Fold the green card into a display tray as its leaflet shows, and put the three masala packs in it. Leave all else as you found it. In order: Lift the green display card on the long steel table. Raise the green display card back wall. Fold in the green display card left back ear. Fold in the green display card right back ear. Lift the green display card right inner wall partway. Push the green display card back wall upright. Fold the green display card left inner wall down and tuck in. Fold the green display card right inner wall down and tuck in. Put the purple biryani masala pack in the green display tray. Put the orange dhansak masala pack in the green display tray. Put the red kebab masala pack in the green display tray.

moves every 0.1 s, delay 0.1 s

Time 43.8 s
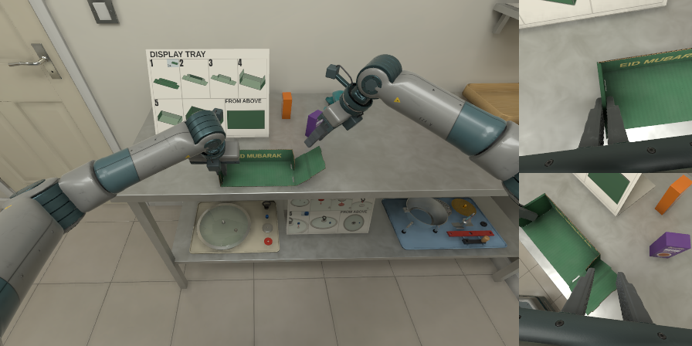C546 R541620400472589536581502559040e622578318 L468645393499591542600500501007e395600323 E500546

R545506487498533498504
R544513487498533498500
R540519487498532499500
R532528489499528499500
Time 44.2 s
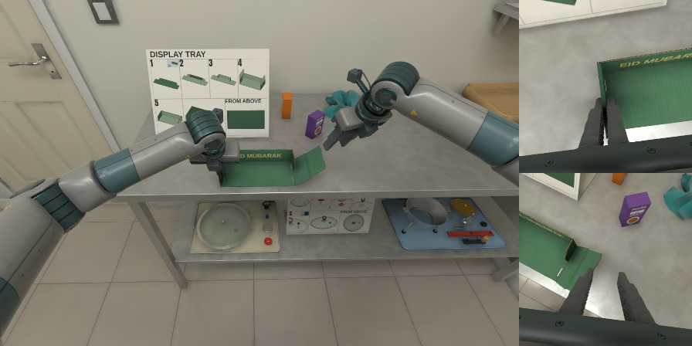C546 R554622397486590541595501530044e626579314 L468645393499591542600500501007e395600323 E500546

R522535492499522499500
R512538494499514499500
R504537497500507499504
R499535498500503499500
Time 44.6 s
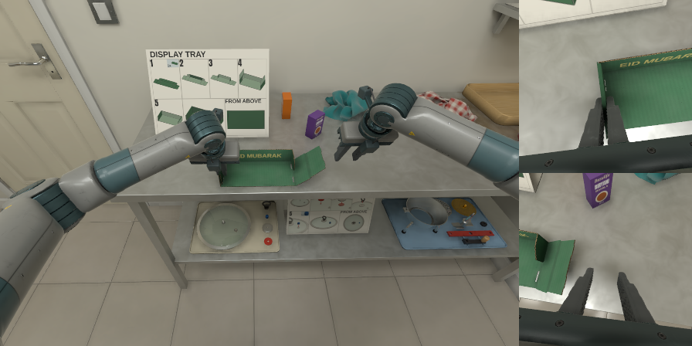C546 R563633394498591542600501504044e628584311 L468645393499591542600500501007e395600323 E500546

R496532499500501499497
R491520499
R485506498
R482488499
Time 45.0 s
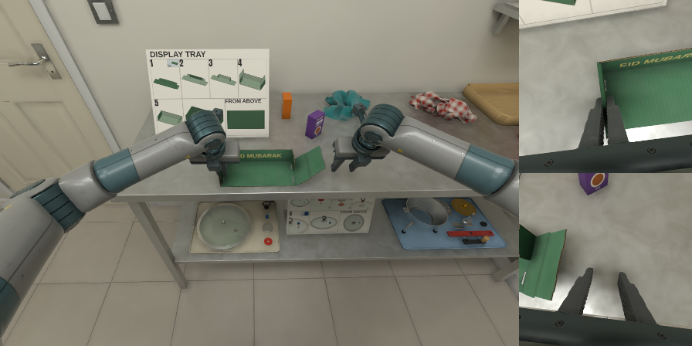C546 R562643394500591542600500501045e626589310 L468645393499591542600500501007e395600323 E500546

R480476499
R477469499
R472468498
R466470498
